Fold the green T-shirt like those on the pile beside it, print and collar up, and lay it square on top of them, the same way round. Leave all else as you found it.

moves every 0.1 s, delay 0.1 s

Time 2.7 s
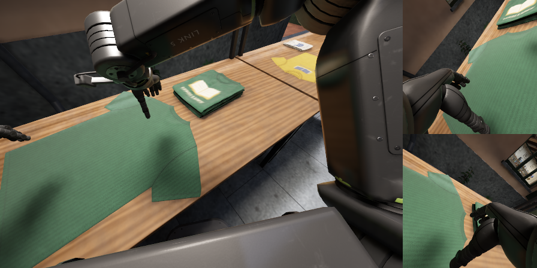C552 R460561328500600500482500598081t513490603i518589604m503590605r489590602l476588586e538496299 L392563285500600500518500402081t513510603i518411604m503411605r489410602l476412586e384528188 E490552

R501470499e499471500 L501470500e500470501
R502472500e499472501 L501472500e500471501
R502478500e498474502 L501477499e500471500
R502486499 L502485499e500479500
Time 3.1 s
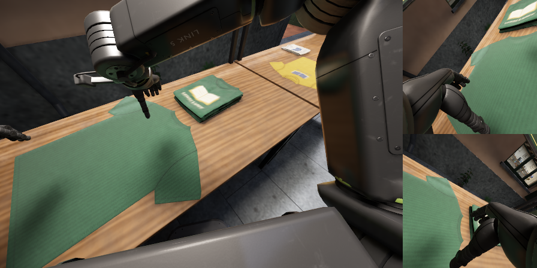C552 R460561328500600500482500598081t513490603i518589604m503590605r489590602l476588586e538496299 L392563285500600500518500402081t513510603i518411604m503411605r489410602l476412586e384527188 E490552

R501493499
hold
R501498499
hold
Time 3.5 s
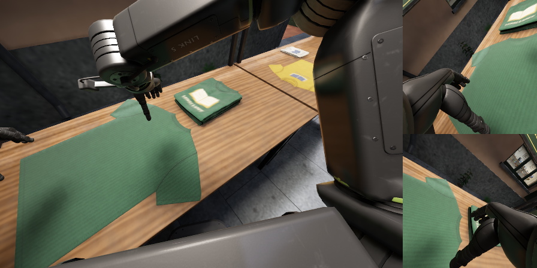C552 R460563328500600500482500598081t513490603i518589604m503590605r489590602l476588586e538496300 L392565285500600500518500402081t513510603i518411604m503411605r489410602l476412586e384526188 E490552

hold
B499501503
B494505513
B486510527
B478515542
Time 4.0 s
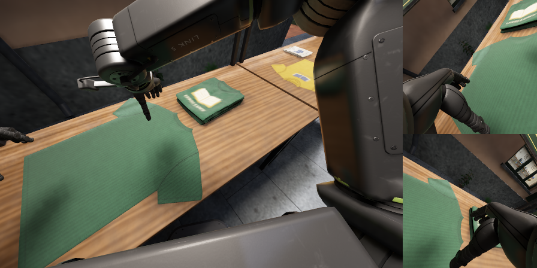C552 R460563328500600499482501598081t513490603i518589604m503590605r489590602l476588586e538495299 L392565285500600499518499402081t513510603i518411604m503411605r489410602l476412586e384526188 E490552

B472519555
B467522565
B464524572
B462525575
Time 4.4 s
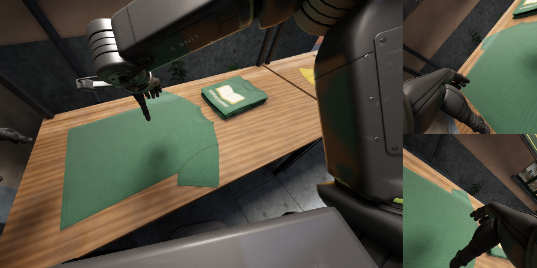C552 R460563327500600500482500598081t513490603i518589604m503590605r489590602l476588586e541495300 L392565285500600500518500402081t513510603i518411604m503411605r489410602l476412586e385526192 E490552

B462525574
B464523570
B469521563
B475517552
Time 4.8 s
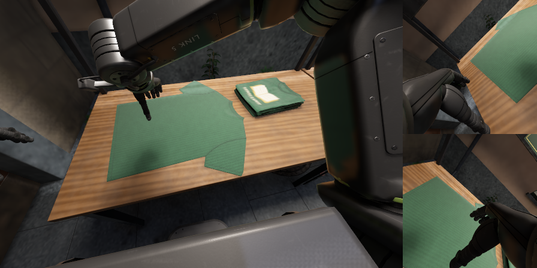C552 R461563328500600500482500598081t513490603i518589604m503590605r489590602l476588586e541496301 L393565285500600500518500402081t513510603i518411604m503411605r489410602l476412586e385526193 E490552

B481513538
B489508522
hold
hold
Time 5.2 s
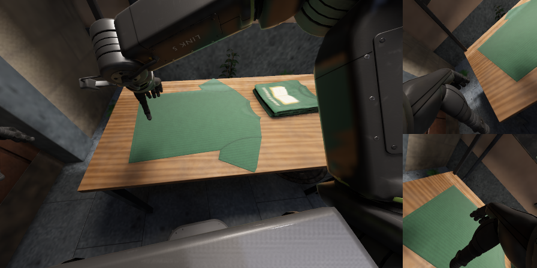C552 R461563328500600500482500598081t513490603i518589604m503590605r489590602l476588586e539496301 L393565286500600500518500402081t513510603i518411604m503411605r489410602l476412586e385527190 E490552

hold
hold
hold
hold
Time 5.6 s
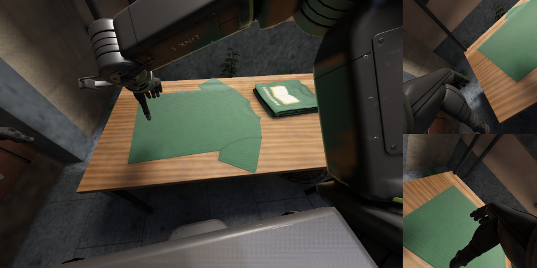C552 R460563328500600500482500598081t513490603i518589604m503590605r489590602l476588586e538496299 L392565285500600500518500402081t513510603i518411604m503411605r489410602l476412586e384526188 E490552

hold
hold
hold
E511505
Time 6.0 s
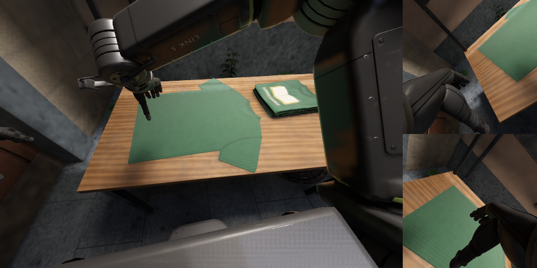C552 R460563328500600500482500598081t513490603i518589604m503590605r489590602l476588586e538496300 L392565285500600500518500402081t513510603i518411604m503411605r489410602l476412586e384526188 E490552

E529512
E543517
E539516
hold
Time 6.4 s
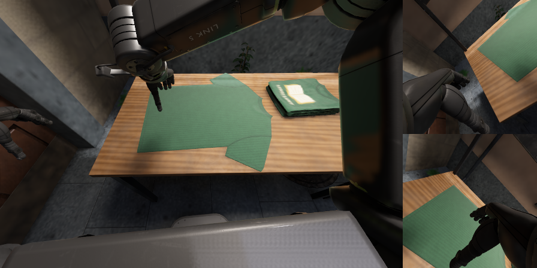C555 R472562333500600500493500600081t513490603i518589604m503590605r489590602l476588586e545495296 L399564298500600500507500400081t513510603i518411604m503411605r489410602l476412586e380526202 E496555

hold
hold
hold
hold
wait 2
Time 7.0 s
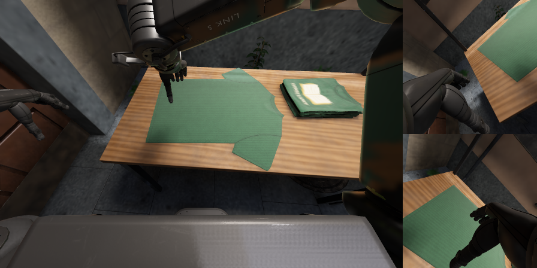C556 R478562335500600500499500600081t513490603i518589604m503590605r489590602l476588586e549494293 L403564304500600500501500400081t513510603i518411604m503411605r489410602l476412586e379525210 E500556

R500500497499500501500
R496504493495502507500
R489509484487506517500e510508508
R480513473476512530500e519515513
R471511461463519543500e528523518
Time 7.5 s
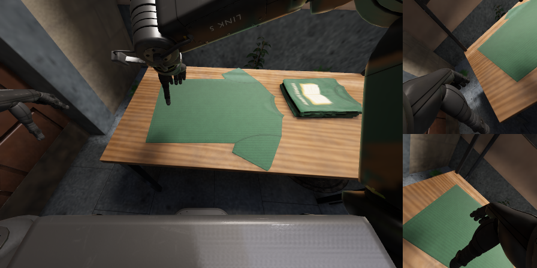C556 R476563332491599493502507600081t513490603i518589604m503590605r489590602l476588586e550495294 L403564304500600500501500400081t513510603i518411604m503411605r489410602l476412586e379525210 E500556

R464500453449528555500e538532522
R461481452435539565500e548542523
R465458462420550571500e557552522
R479436484405559573500e564562519
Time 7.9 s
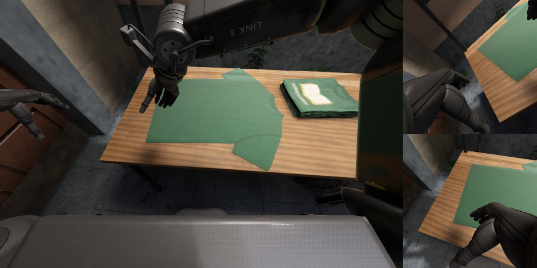C556 R462562317434563459510561579081t513490603i518589604m503590605r489590602l476588586e560503300 L403564304500600500501500400081t513510603i518411604m503411605r489410602l476412586e379525210 E500556

R502423516390566573500
R533425552378569573500
R568446583369570572500
R601482602364569573500
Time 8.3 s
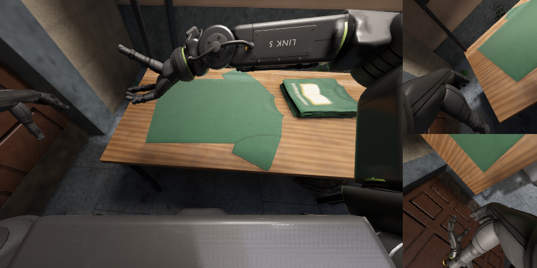C556 R460537322407466509465592482081t513490603i518589604m503590605r489590602l476588586e579521305 L403564304500600500501500400081t513510603i518411604m503411605r489410602l476412586e379525210 E500556

R628526602365568573500e570578468
R644569585371568573500e565571456
R649601555380569570500
R644618519392571564500
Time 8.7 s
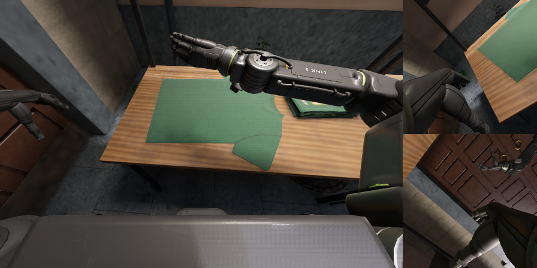C556 R498544356472506596405482473081t513489603i518589604m503590605r489590602l476588586e601544297 L403564304500600500501500400081t513510603i518411604m503411605r489410602l476412586e379525210 E500556

R632621485405571555500
R616612459418569544500
R597595442431564533500e530514450
R578575437444556523500e523507458
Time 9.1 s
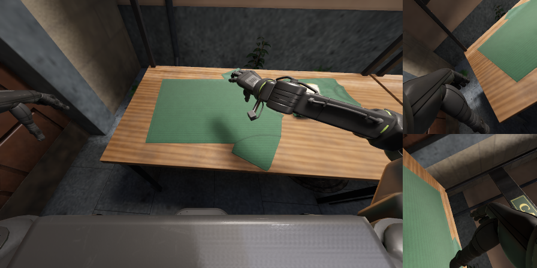C556 R539582353503586551446458573081t513490603i518589604m503590605r489590602l476588586e616556280 L403564304500600500501500400081t513510603i518411604m503411605r489410602l476412586e378525210 E500556

R559556441456545514500e516506467
R541537453468533508500
R524522469480521504500
R513510483
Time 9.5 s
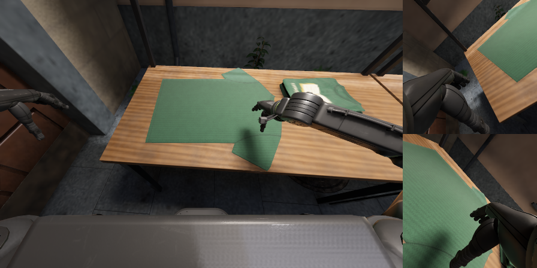C556 R557600335500600506492494599081t513490603i518589604m503590605r489590602l476588586e622558268 L403563304500600500501500400081t513510603i518411604m503411605r489410602l476412586e378525210 E500556

R505504492495505500500
hold
R501500498
hold
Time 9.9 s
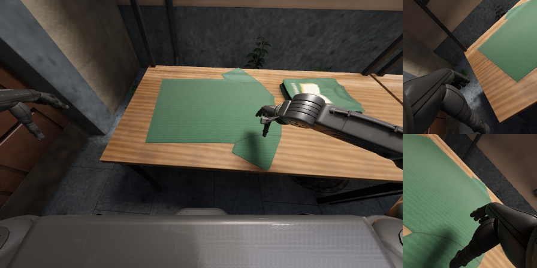C556 R559602332500600500499500600081t513490603i518589604m503590605r489590602l476588586e623558266 L403564304500600500501500400081t513510603i518411604m503411605r489410602l476412586e378525210 E500556

hold
R500502497t500502500i500499500m500499500r500498500l500499501 L509509507t500498500i500501500m500501500r500502500l500501501
R500505494t500509502i500495501m500497500r500496500l500497502 L519519515t500491502i500505501m500503500r500504500l500503502
R500509491t500501500i500497501m500499500 L530530525t500497501i500503501m500504500r500504500
R500511489t500502501i500497501m500498500l500499501 L537537531t500490502i500508501m500505500r500505500l500503502
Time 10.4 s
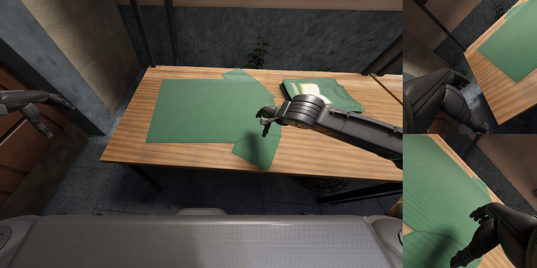C556 R559602332500600500499500600081t513494604i518586605m503588605r490587602l476586587e623558266 L406567307500600500501500400080t513506604i518414605m503412605r489413602l476414587e377526213 E500556

R501512488m500496500r500498500l500498501 L542542535t500499500i500502500m500502500r500502500l500501500
R501513486t500503500i500497500m500497500r500497500 L545547537t500497500i500502500r500504500l500503502
R500515485t500504501i500499500m500499500r500497500l500498501 L546549537t500486501i500506501m500504500
R500516484t500513502i500495501m500498500r500496500l500498501 L545551536t500498499i500504500m500505500r500505500l500501501
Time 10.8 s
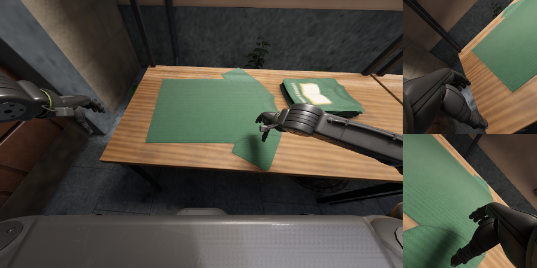C556 R559606328500600500499500600076t513495605i518583606m503585605r490584602l477583589e624558264 L418580318500600499501499400073t513502605i518418605m503415605r490417602l476417588e372536232 E500556

R500517483t500502500i500498500m500496500 L541551532t500500499m500505500l500501501
R501517483t500509501i500495501m500497500r500497500l500498501 L537551527t500500499m500502500r500504500l501504502
R501517482t500495498i500501499m500498500 L531550521t501484499i500508500m500506500r500503500
R501517482t500499499i500498499m500495500r500497500l500498501 L526548516t500497500i500504500m500505500r500504500l500502501e516538527
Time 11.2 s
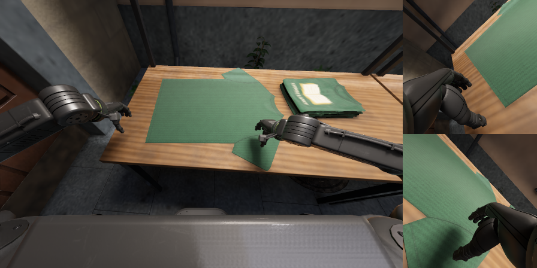C556 R559612323500600500499500600066t513503606i518579606m503582605r490581602l477581590e625559261 L430596328500600499501499400063t513497605i518422606m503420605r490422602l477420590e373557252 E500556

R500518482t500498499 L521546512i500499500m500501500l500503501
R500517483t500503500i500496500m500495500r500496500l500498501 L518543510t499505500i500501500m500504500r500504500l500504501
R500517484t500509500i500496500m500498500l500498501 L515540508r500503500l500504501
R500516484t501518500i500491501m500496500r500496500l500497501 L513537507t500498500i500501500m500503500l500504501
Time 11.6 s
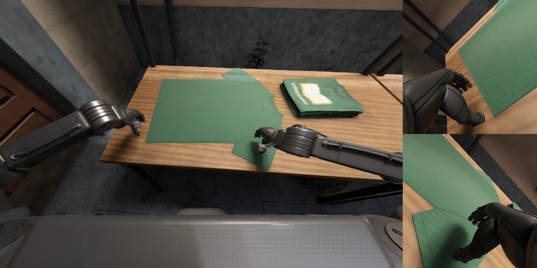C556 R560617318500600500499500600063t513502605i518577605m503577605r490577602l477579590e626560258 L437610332500600499501499400056t513494605i518426606m503425605r490426602l477424591e378568259 E500556

R500514486t500502500i500497500m500497500 L510532505i500503500m500504500r500503500
R500513486t500505500i500495500m500496500r500497500l500497501 L507528503t500493500m500502500r500505500l500504500
R500511488t499494499i500501499 L505523501t500499500i500500499r500502500l500502500
R500510490 L503519500t500498500i500504500m500503500r500503500l500502500
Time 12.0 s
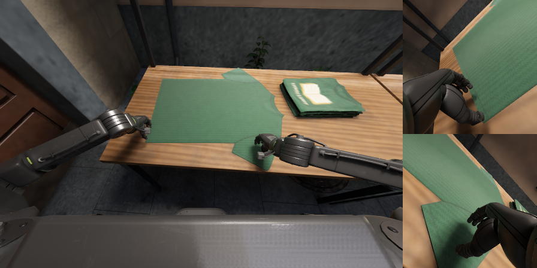C556 R560622314500600500499500600049t513511605i518571606m504573605r490574602l477575592e626561256 L440620334500600500501500400048t513490605i518429606m503429605r490430602l477429592e381575262 E500556

R500506493 Lt501490499i500506500m500504500l500501500
Rt500498500 Lt500499500i500502500m500502500
L500502499t500494500i500503500m500502500
Lt500505500i500499500m500501500
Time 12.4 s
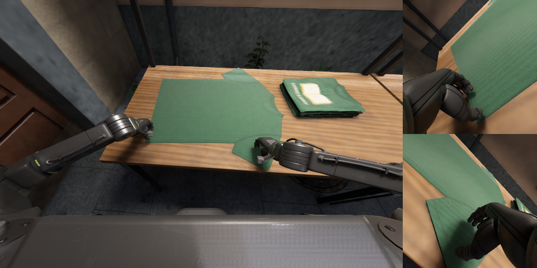C556 R560624312500600500499500600053t512507604i518572605m504572605r490573602l477574592e626561255 L440624334500600500501500400040t513485605i518433605m504432605r490432602l477430592e382577262 E500556

hold
Lt500504500
Lm500499500
hold
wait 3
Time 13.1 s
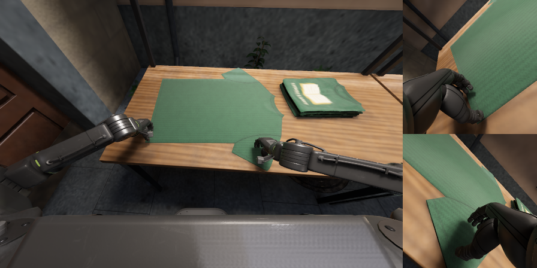C556 R560624312500600500499500600053t512507604i518572605m504572605r490573602l477574592e626561255 L440624334500600500501500400044t513489605i518432606m504432605r490432602l477430592e382577261 E500556

R499500498
R500503498 L499502500
R500505498 L499504501
R500506498 L500506501
R500507498 L500507502
R500507497 L500507502
